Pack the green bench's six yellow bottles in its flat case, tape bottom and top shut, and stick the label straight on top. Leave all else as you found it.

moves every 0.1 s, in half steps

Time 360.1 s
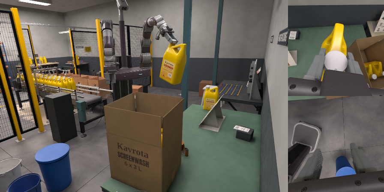C517 R434571571503599486453489413060e425459624 L555500568545571446423500436044e510460668

B502496500
hold
hold
B500499500
B501498500
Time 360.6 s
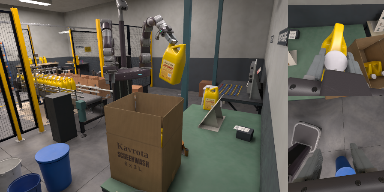C517 R433571570502599486453489413060e424459623 L555500568545571446423500436044e509460667

B502496500
B503495499
B504493500
B504492500
B505491500
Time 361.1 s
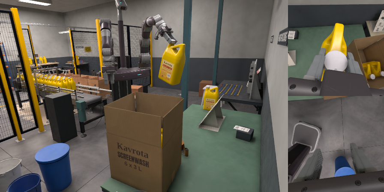C517 R431571567502599486452489413060e423459620 L553500564545571446423500436044e507460664

B505491500
B505491500
B505491500
B505491500
B504491500
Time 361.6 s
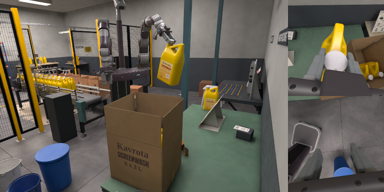C517 R428571563503599486452489413060e420459615 L550500560545571446423500436044e505460660

B504492500
B504493500
B504494500
B503495500
B502497500
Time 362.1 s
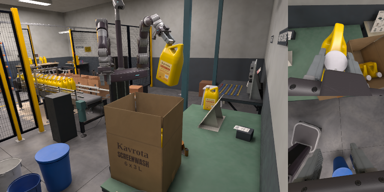C517 R426571559503599486452489413060e418459612 L548500556545571446423500436044e503460656

hold
B500499500
B500498500
B501497500
B502496500
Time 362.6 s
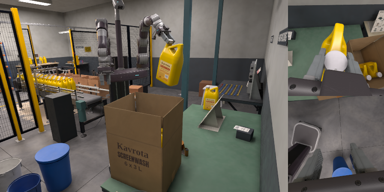C517 R426570559502599486452489413060e417459611 L548500556545571446423501436044e502460655

B503495500
B504493500
B504492500
B505492500
B505491500
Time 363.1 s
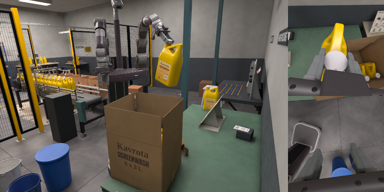C517 R424571554503599486452489413060e415459607 L546500552545571446423500436044e500460652

B505491500
B505491500
B505491500
B504491500
B504492500
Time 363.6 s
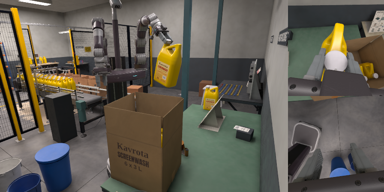C517 R421571550503599486452489413060e413459603 L543500547545571446423500436044e497460647

B504493500
B503494500
B502495500
B502497500
hold
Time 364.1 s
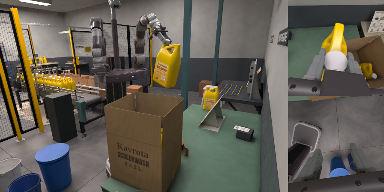C517 R419571548503599486452489413060e411459600 L541500545545571446423500436044e496460644

B501499500
B501498500
B501497500
B502496500
B503495499
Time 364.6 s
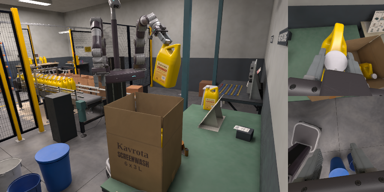C517 R419571547502599486452489413060e410459599 L541500544545571446423501436044e495460643

B504493499
B504492500
B504491501
B505491500
B505491500
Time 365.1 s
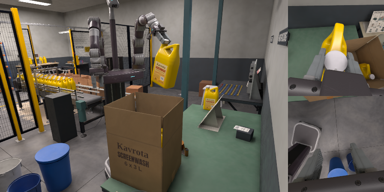C517 R416571542503599486452489413060e408459595 L538500539545571446423501436044e492460639

B505491500
B505491500
B505491500
B504492500
B503493500
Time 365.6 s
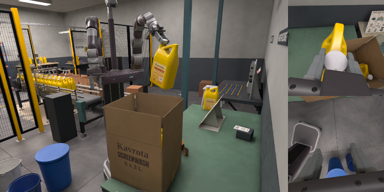C517 R413571537503599486452489413060e405459590 L535500534545571446423500436044e490460634

B503494500
B503496500
B502497500
hold
hold
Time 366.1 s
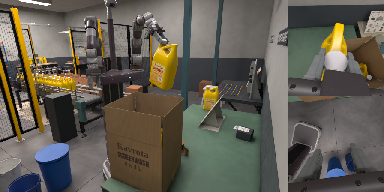C517 R412571536503599486452489413060e404459588 L534500533545571446423500436044e489460632

B501499500
B502497500
B502495500
B503494500
B504493500
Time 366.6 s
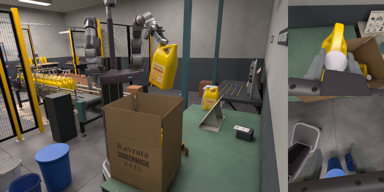C517 R411571534502599486452489413060e403459586 L533500531545571446423501436044e488460631

B504492500
B504492500
B505491500
B505491500
B505491500
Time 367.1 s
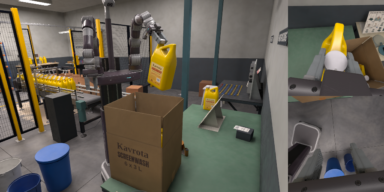C517 R409571530503599486452489413060e400459582 L530500527545571446423500436044e485460626

B505491500
B505491500
B504492500
B503493499
B503494500
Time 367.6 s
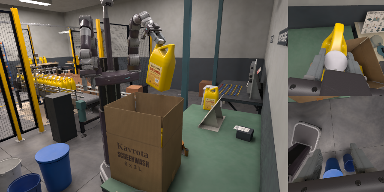C517 R406571525503599486452489413060e398459578 L528500522545571446423500436044e482460622

B503496500
B502497500
hold
hold
B501499500
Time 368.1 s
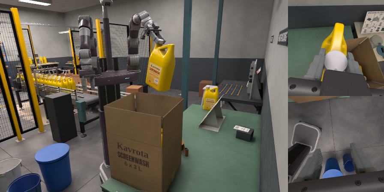C517 R405571524503599486452489413060e397459577 L527500521545571446423500436044e482460621

B502497500
B502495500
B503494500
B504493500
B504492500
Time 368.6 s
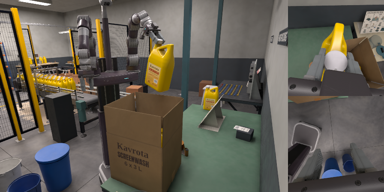C517 R404571522502599486452489413060e396459574 L526500518545571446423500436044e480460618

B504491500
B505491500
B505491500
B505491500
B505491500
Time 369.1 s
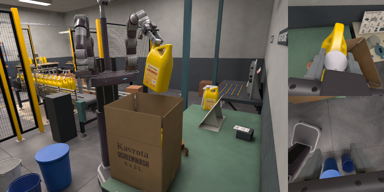C517 R401571517503599486452489413060e393459570 L523500514545571446423500436044e478460614

B505491500
B504492500
B503493500
B503495500
B502496500
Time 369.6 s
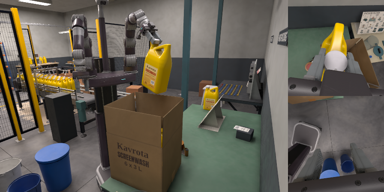C517 R399571513503599486452489413060e390459566 L520500510545571446423500436044e475460610

hold
B501499500
hold
B501498500
B502496500
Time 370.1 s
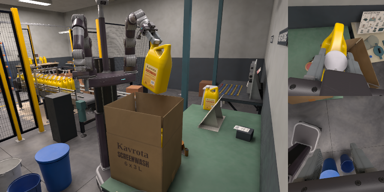C517 R399571513502599486452489413060e390459565 L521500510545571446423500436044e475460609

B503495500
B503494500
B503493500
B504492500
B505491500
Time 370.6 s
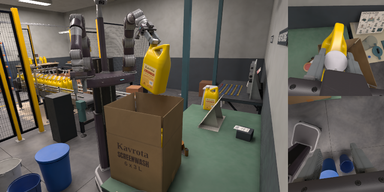C517 R396571509503599486452489413060e388459562 L518500506545571446423500436044e473460606

B505491500
B505491500
B505491500
B505490500
B505491500
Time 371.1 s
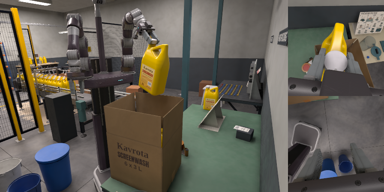C517 R394571504502599486452489413060e385459557 L515500501545571446423500436044e470460601

B504492500
B503494500
B503494500
B503496500
B502497500
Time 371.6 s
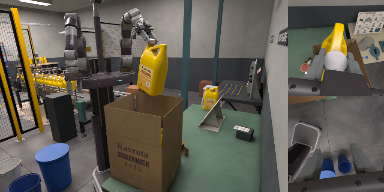C517 R392571501503599486452489413060e383459554 L513500498545571446423500436044e468460598

hold
hold
B501498500
B502496500
B503494500
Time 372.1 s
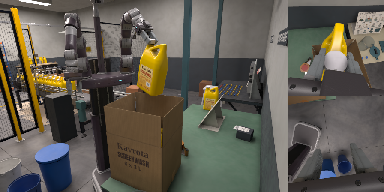C517 R391570501502599486452489413060e383459553 L513500498545571446423501436044e467460597

B504493499
B505491500
B505489500
B506488500
B507487500
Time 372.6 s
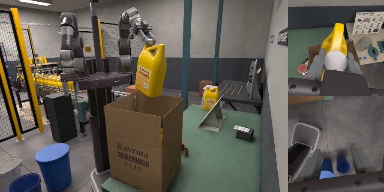C517 R388571495502599486452489413060e380459548 L510500492545571446423500436044e464460592

B508487500
B508486500
B508485500
B508484500
B508484500
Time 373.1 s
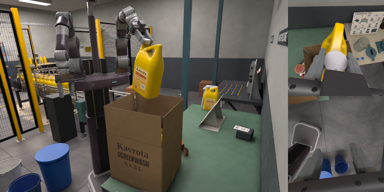C517 R384571487502599486452489413060e375459540 L505500484545571446423500436044e460460585

B508485500
B508485500
B508486500
B507487500
B506488500
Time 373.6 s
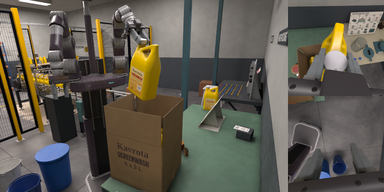C517 R379571480503599486452489413060e371459533 L501500477545571446423500436044e456460577

B506488500
B506490500
B505492500
B503493499
B502495500
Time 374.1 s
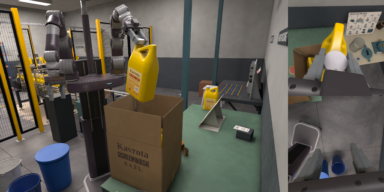C517 R376571476502599486452489413060e368459528 L498500472545571446423500436044e453460572

B502497500
hold
hold
hold
L494482510
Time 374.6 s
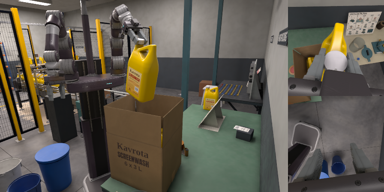C517 R376571475502599486452489413060e367459527 L498500472545571446423500436044e452460571

hold
hold
hold
hold
hold
L497504510
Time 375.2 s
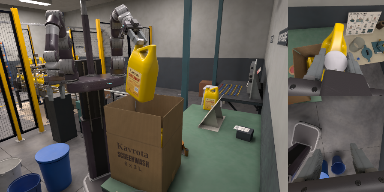C517 R376571475502599486452489413060e367459527 L498500472545571446423500436044e452460572

L498530508497498498500
L502558501498492499500
L505564491498486499500
L509572477498476499500
L513574466497470498500
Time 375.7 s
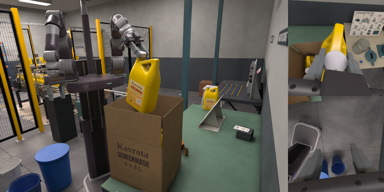C517 R376571475502599486452489413060e368459527 L500518469551571451430500428044e453465565

L518574462497466498500
L521574461497468501500
L529574468501476503500
L534572474504486505500
L536566482505494508500
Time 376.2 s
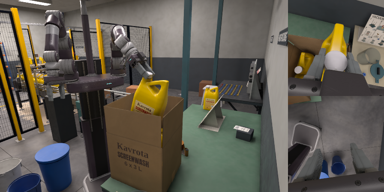C517 R376571475503599486452489413060e367459528 L508543457559573465449500414044e458481544

L535558488505498510500
L524554496504500512500
L512550500505500510500
L502552504505500510500
L496552507505500510500
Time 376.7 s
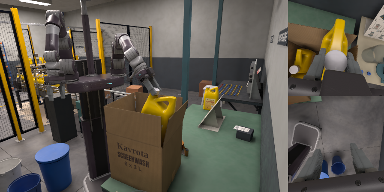C517 R376571475502599486452489413060e367459528 L515563454551581471451500413044e465494535

L487552511505502510500
L480548514504502512500
L469546521506500513500
L457548528508500514500
L453548532506500513500
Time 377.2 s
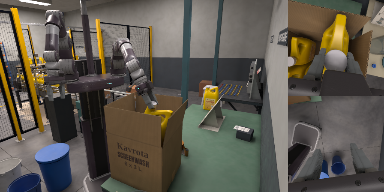C517 R376571475503599486452489413060e367459528 L510581457541588476451500413044e466501532

L450548533504502509500
L453550532
L456548530499500502500
L461548526498500503500
L465544519498500503500
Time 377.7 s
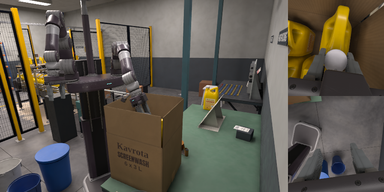C517 R376571475502599486452489413060e367459528 L501600462537590477450499413044e463506531

L467542508498500503500
L469538500
L471532494
L470530491496500502500
L474526493
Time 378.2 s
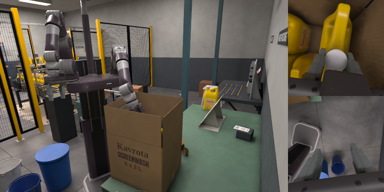C517 R376571475502599486452489413060e367459528 L495615460537590477450498413044e461518527

L479520499
L485514505
L487514506
L487514506
L489516507
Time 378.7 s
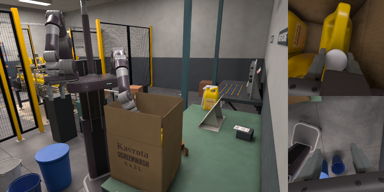C517 R376571475502599486452489413060e367459528 L493625459536590477450498413044e460527526

L489516507
L489512507
L489498507
L491502507499500502516
hold
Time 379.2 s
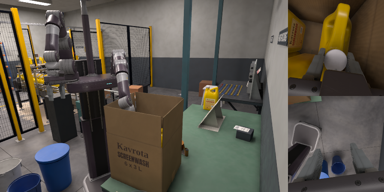C517 R376571475502599486452489413060e367459528 L493630458537590475450496413060e460533525

hold
hold
L504508505
hold
hold
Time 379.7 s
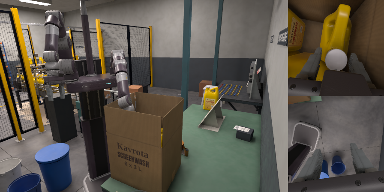C517 R376571475503599486452489413060e368459527 L492631459536590476450497413060e460533525

hold
hold
hold
hold
L502500501
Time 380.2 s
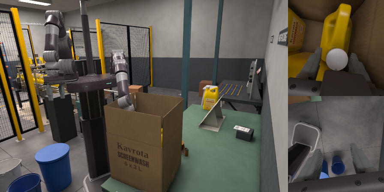C517 R375571476503599486452489413060e368459527 L492631460536590476450497413060e460533525

L504500500
L504500500
hold
hold
hold
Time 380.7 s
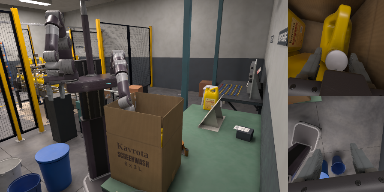C517 R376571476503599486452489413060e368459527 L493631459536590476450497413060e461534525

L498452508503500499500
L494408513505500499500
L494384522504500498500
L495388532
L497388533
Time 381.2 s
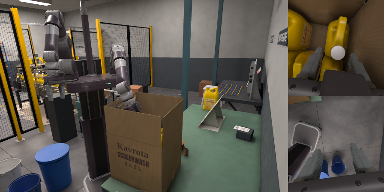C517 R375571476503599486452489413060e368459527 L492608463537590478450499413060e459514528

L498390531
L496390526
L495388520
L493386515
L494388513502500501515
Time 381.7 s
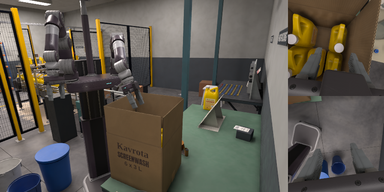C517 R376571475503599486452489413060e368459527 L490580468537590478450499413060e457492538

L507398516503500502500
L527414521
L560448532505500503500
L589480542505500503500
L601498549505500503500
